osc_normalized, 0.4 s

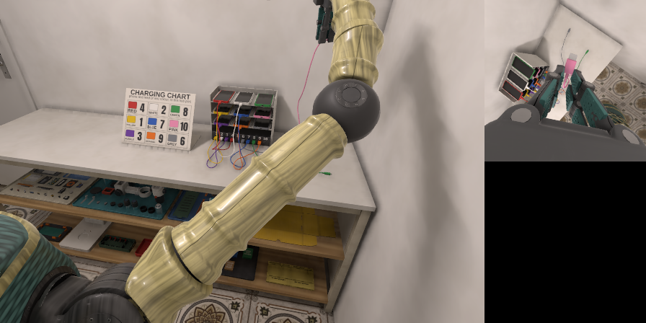R 701 -735 1301, 29 -14 -95, -96 -4 -29, 15. Base. Camera -166 -395 1392, 84 -9 -54, -9 -100 3

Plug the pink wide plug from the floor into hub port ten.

[-0.003, 0.000, 0.002, 0.000, 0.000, 0.000, 0.90, 0.074, 0.000, -0.008]
